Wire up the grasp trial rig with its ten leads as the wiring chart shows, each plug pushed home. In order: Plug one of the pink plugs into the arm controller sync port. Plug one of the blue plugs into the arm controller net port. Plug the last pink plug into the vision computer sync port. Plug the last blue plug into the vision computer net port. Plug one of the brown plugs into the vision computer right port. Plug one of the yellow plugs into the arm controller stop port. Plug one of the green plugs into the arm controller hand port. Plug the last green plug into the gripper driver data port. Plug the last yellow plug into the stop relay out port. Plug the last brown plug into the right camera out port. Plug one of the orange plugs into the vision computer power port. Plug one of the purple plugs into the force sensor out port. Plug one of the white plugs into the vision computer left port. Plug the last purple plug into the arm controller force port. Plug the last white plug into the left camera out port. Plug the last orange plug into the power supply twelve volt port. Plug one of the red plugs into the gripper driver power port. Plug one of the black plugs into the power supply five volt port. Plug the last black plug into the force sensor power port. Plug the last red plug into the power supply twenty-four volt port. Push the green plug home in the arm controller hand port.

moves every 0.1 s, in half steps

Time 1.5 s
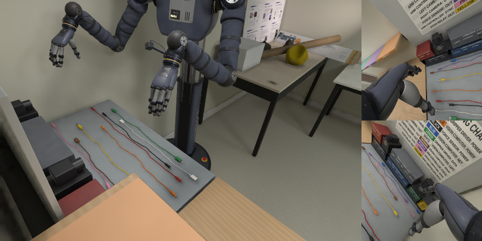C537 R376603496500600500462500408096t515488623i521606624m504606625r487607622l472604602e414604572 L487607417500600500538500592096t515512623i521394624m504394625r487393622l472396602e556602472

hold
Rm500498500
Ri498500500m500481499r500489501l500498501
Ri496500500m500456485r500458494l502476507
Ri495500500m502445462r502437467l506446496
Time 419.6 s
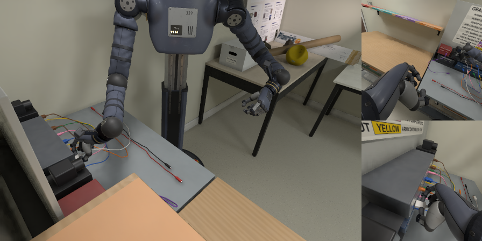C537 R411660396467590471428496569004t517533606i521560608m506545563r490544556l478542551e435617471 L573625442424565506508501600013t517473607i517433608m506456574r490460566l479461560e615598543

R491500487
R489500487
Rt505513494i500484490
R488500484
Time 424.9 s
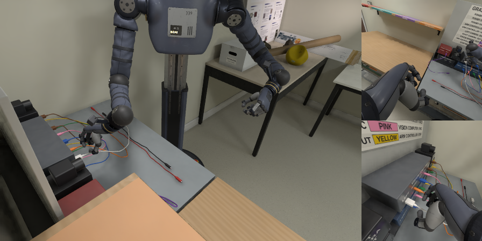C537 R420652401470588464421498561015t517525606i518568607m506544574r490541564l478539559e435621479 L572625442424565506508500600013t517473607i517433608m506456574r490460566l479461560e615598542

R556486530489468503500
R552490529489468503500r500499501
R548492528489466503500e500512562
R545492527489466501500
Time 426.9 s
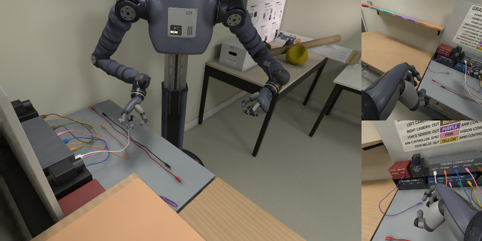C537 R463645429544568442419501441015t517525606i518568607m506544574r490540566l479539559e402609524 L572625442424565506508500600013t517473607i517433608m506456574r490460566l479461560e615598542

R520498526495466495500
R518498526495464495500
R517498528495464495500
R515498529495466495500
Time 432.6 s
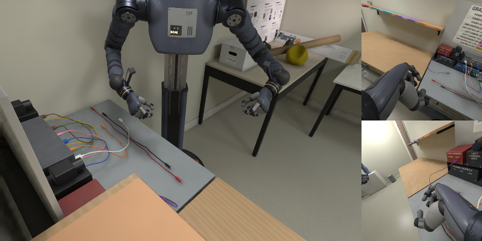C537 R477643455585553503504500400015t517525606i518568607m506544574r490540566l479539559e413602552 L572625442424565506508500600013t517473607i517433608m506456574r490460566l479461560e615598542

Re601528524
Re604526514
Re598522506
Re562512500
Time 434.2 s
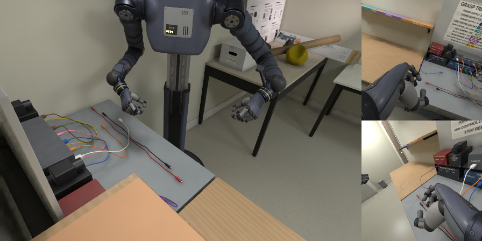C537 R466643460584553489487500401015t517525606i518568607m506544574r490540566l479539559e442608565 L557625432426565519525500597013t517473607i517433608m506456574r490460566l479461560e616598526

B500500447
B500500442
L498500499 B500500437
R499500502 B500500433
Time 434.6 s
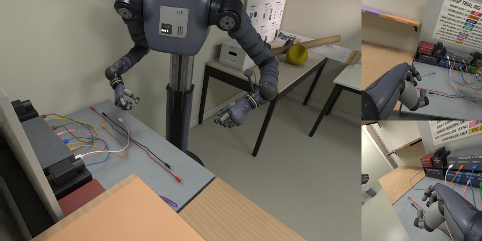C537 R454643468581553474469500405015t517525606i518568607m506544574r490540566l479539559e450608575 L539625423431565532542500591013t517473607i517433608m506456574r490460566l479461560e614598506

B500500430
B500500427
B500500424
B500500421
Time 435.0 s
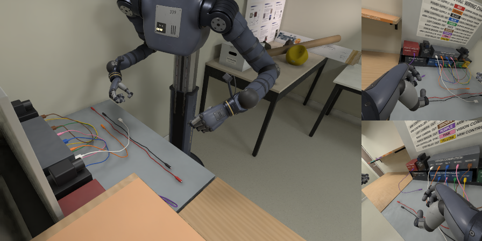C537 R442643480573553457449500414015t517525606i518568607m506544574r490540566l479539559e462608585 L515625418440565546561500579013t517473607i517433608m506456574r490460566l479461560e607598481

B500500419
B500500417
B500500416
B500500415
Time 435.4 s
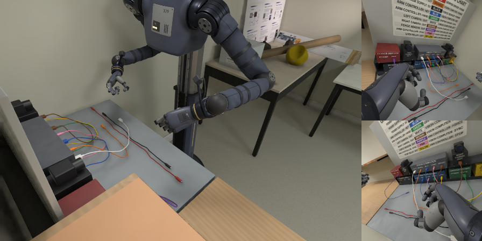C537 R432643497559553440429500430015t517525606i518568607m506544574r490540566l479539559e478608594 L487625418453565560579500561013t517473607i517433608m506456574r490460566l479461560e592598457

B499500415
B499500415
R499500502 B500500416
B500500417
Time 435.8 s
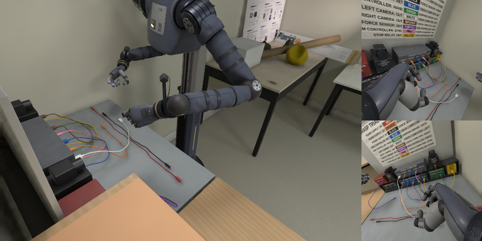C537 R427643516542553427413500450015t517525606i518568607m506544574r490540566l479539559e496608598 L460625426470565570592500539013t517473607i517433608m506456574r490460566l479461560e571598436

L498500499 B500500419
B500500421
B500500424
B500500426
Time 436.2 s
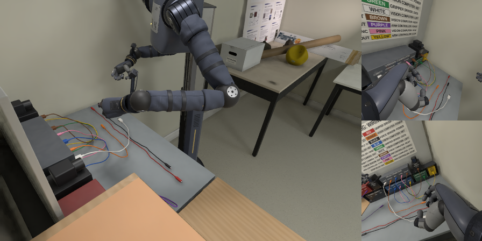C537 R427643534523553419404500472015t517525606i518568607m506544574r490540566l479539559e513608597 L437625439488565575599500516013t517473607i517433608m506456574r490460566l479461560e548598422

B500500430
B500500434
B500500438
B500500442
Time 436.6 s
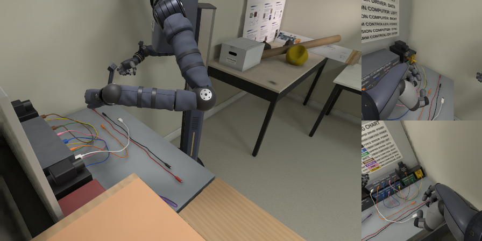C537 R429643549507553416400500492015t517525606i518568607m506544574r490540566l479539559e527608594 L420625454503565576600500496013t517473607i517433608m506456574r490460566l479461560e525598415

B500500448
B500500453
R501500498 L502500499 B500500458
B500500463
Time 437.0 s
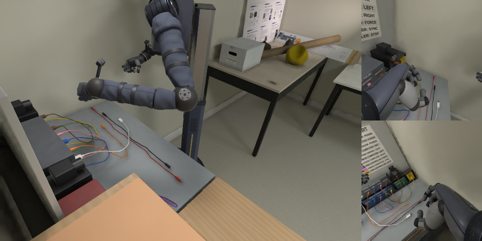C537 R433643559495553416400500506015t517525606i518568607m506544574r490540566l479539559e537608589 L411625466513565575598500482013t517473607i517433608m506456574r490460566l479461560e509598413

B500500469
B500500475
B500500482
R498500499 B500500488
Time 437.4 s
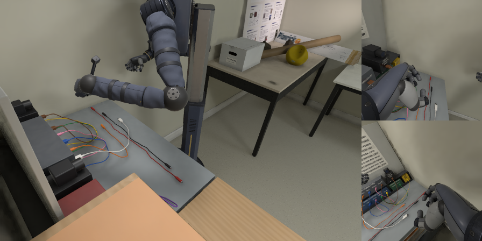C537 R436643564489553416401500513015t517525606i518568607m506544574r490540566l479539559e542608586 L407625472519565574597500475013t517473607i517433608m506456574r490460566l479461560e500598413

L501498498 B500500494
hold
hold
hold
L505502495500496500500
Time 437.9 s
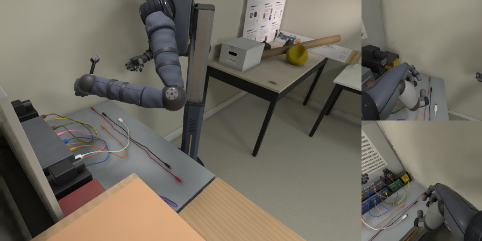C537 R436643564489553416401500514015t517525606i518568607m506544574r490540566l479539559e542608586 L407625473519565574597500475013t517473607i517433608m506456574r490460566l479461560e499598413

L511506489498492499500
L515508481498486499500
L519510476498482499500i500501500
L527514470496478499500
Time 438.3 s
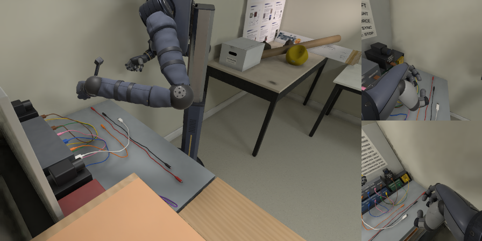C537 R436643564489553416401500513015t517525606i518568607m506544574r490540566l479539559e542608586 L410627469512566574599500484013t517473607i517433608m506456574r490460566l479461560e506597415

L530516465496474499500
L531518463496472499500
L533518463496472499500t500499500
L533518463497472497500
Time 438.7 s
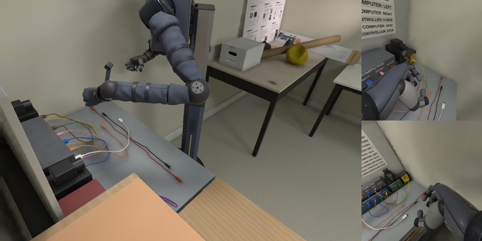C537 R436643564489553416401500513015t517525606i518568607m506544574r490540566l479539559e542608586 L416630461497568573600499505013t517473607i517434608m506456574r490460566l479461560e521594422

L531516463497474497500
L531516461494474498500
L533516461494472498500
L533516461496472499500e549498563
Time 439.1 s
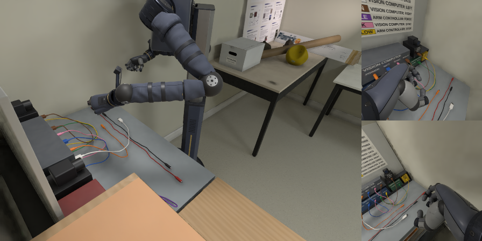C537 R436643564489553416401500513015t517525606i518568607m506544574r490540566l479539559e542608586 L423634452483570569597498526012t517472607i517434608m506456574r490460566l479461560e533591431

L533516461496472499500e541510576
L533518463496472499500
L532518465497472497500i500501500
L533518463497472497500
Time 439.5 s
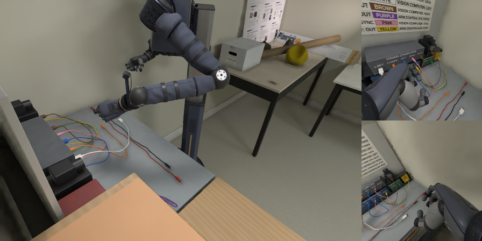C537 R436643564489553416401500514015t517525606i518568607m506544574r490540566l479539559e542608586 L430638444470572562589498546012t517472607i517434608m506456574r490460566l479461560e542591445

L531516461494472498500
L531518461494472498500t501500500
L531520463496472499500
L532524459497472497500
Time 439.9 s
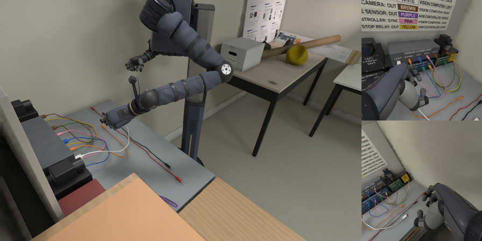C537 R436643564489553416401500514015t517525606i518568607m506544574r490540566l479539559e542608586 L436642435458575552577499564011t518472607i517435608m506456574r490460566l479461560e547589456

L531528457495472496500t500499500
L529532456495474496500
L529536454495474495500e498508529
L527540454495474495500e499504512
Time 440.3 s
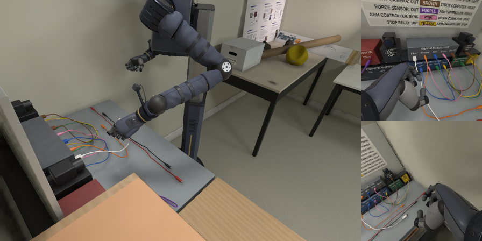C537 R436643564489553416401500513015t517525606i518568607m506544574r490540566l479539559e542608586 L443649424451578540562499578010t518471607i517435608m506456574r490460566l479461560e547590464

L523542452495478495500
L520546451495480495500e488514497
L516548450495480495500
L518550451498482493500
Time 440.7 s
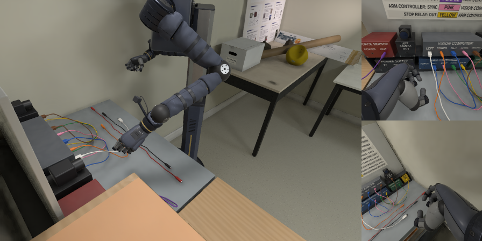C537 R436643564489553416401500513015t517525606i518568607m506544574r490540566l479539559e542608586 L447659413449581530549499587010t518471607i517435608m506456574r490460566l479461560e545593464

L519552453498482493500
L517552455496482493500
L516550457496482493500
L514552458495484495500
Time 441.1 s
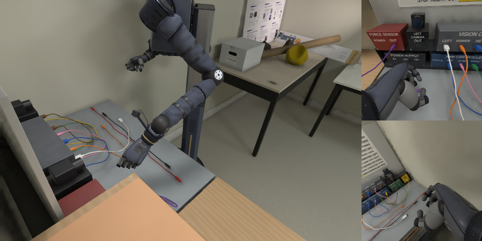C537 R436643564489553416401500514015t517525606i518568607m506544574r490540566l479539559e542608586 L451670403449584521537499593010t518471607i517435608m506456574r490460566l479461560e539600465

L511556461495484495500
L509558467497488495500
L505560474499492496500
L500556484499494498500
